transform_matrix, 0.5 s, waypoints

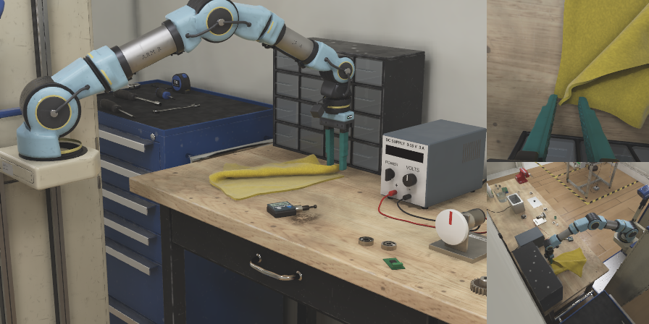R 828 -345 932, 3 0 -100, -3 100 0, 30. Camera -634 -1681 1501, 63 73 -28, 76 -65 -1
matrix: -0.999 -0.027 0.027 0.828 -0.027 1.000 -0.004 -0.345 -0.026 -0.004 -1.000 0.932; gripper: 0.030

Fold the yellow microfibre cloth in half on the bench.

matrix: -0.990 0.141 0.018 0.795 0.141 0.990 -0.005 -0.277 -0.018 -0.003 -1.000 0.972
